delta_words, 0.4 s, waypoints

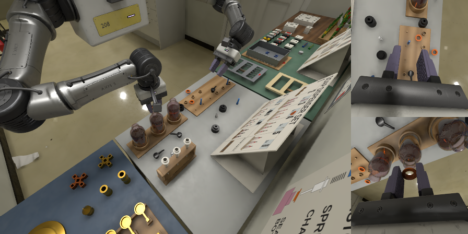R -94 433 403, 0 100 0, -88 0 -48, 25. L 165 426 596, -54 71 -45, -64 0 77, 32. Base. Camera 608, -3 78 63, 100 3 0

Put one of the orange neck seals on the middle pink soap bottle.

R down 2 close 25 L right 0 B500500500
